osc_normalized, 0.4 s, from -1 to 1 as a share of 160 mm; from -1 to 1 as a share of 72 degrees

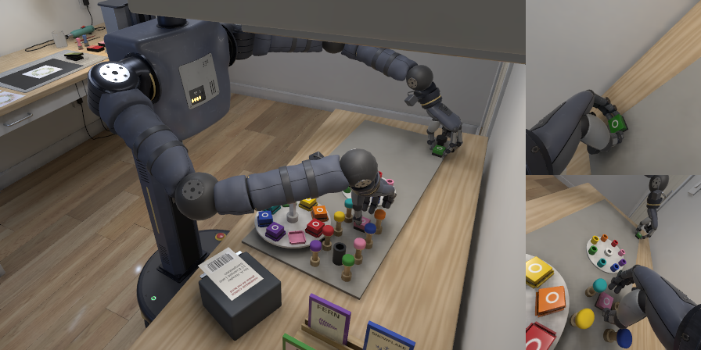R 601 -4 851, 0 0 -100, 3 100 0, 37, tips 14 21 124, 23 73 125, 6 73 125, -13 105 120, -26 87 105. L 665 420 831, 0 0 -100, -100 5 0, 25, tips 15 -26 124, 24 -65 126, 6 -66 125, -10 -41 64, -21 -39 58. Base. Camera 838 -717 1479, -49 66 -58, 82 57 -4

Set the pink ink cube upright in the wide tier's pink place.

[0.004, -0.001, -0.110, 0.000, 0.000, 0.000, 0.23, 0.000, 0.000, 0.000, 0.000, 0.000, 0.000, 0.000, 0.000, 0.000, 0.000, 0.019, -0.001, -0.001, 0.021, 0.003, 0.000, 0.000, 0.000, 0.000, 0.000, 0.000, 0.79, -0.001, -0.007, -0.001, -0.004, 0.015, -0.001, 0.003, 0.014, -0.002, 0.000, 0.001, -0.024, 0.006, -0.007, -0.020, 0.000, 0.000, 0.000]
